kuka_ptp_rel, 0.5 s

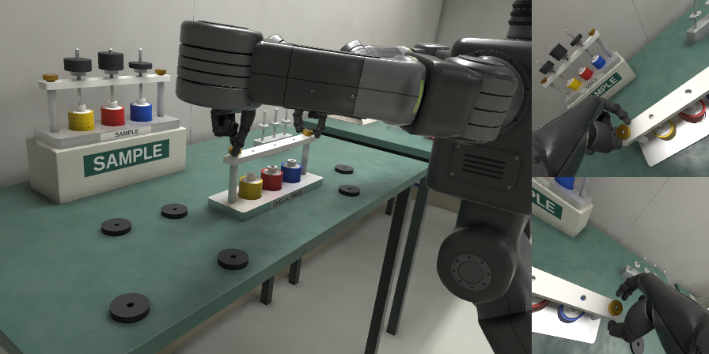R joints 92 40 -90 119 53 -90 91, 467 -132 996, 1 -1 -100, 98 -20 1, 46, tips 15 16 124, 23 77 125, 7 77 125, -10 40 66, -21 39 59. L joints 98 49 -96 121 57 -75 75, 467 162 1001, 0 0 -100, -100 2 0, 6, tips -3 -32 124, 31 -60 126, 7 -45 69, -10 -42 61, -21 -41 55. Torso joints 310. Base. Camera -119 847 1272, 55 -76 -35, -79 -61 9

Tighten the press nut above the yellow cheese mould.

R: PTP_REL {A1 0.01, A2 0.02, A3 0.01, A4 0.07, A5 0.00, A6 -0.03, A7 0.04}
R: GRIP(45.6)
L: PTP_REL {A1 0.02, A2 0.02, A3 0.01, A4 0.07, A5 -0.01, A6 -0.03, A7 0.04}
L: GRIP(13.1)
L: SET_thumb({thumb_x 18.2, thumb_y 1.8, thumb_z -0.7})
L: SET_index({index_x -15.7, index_y -1.7, index_z -0.8})
